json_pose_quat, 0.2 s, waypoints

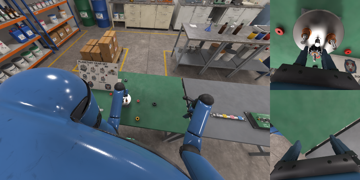R 561 -170 120, 6 6 -100, 100 -2 6, 94. L 442 377 79, 29 13 -95, -41 91 0, 44. Base. Camera 92 38 818, 50 31 -81, 53 -85 0
{"right": {"position": [0.561, -0.170, 0.120], "rotation": [0.001, 0.714, 0.699, 0.042], "gripper": 0.094}, "left": {"position": [0.442, 0.377, 0.079], "rotation": [0.155, -0.205, 0.966, 0.033], "gripper": 0.044}, "base": [0.000, 0.000, 0.000]}

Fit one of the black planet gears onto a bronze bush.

{"left": {"position": [0.443, 0.377, 0.080], "gripper": 0.054}}
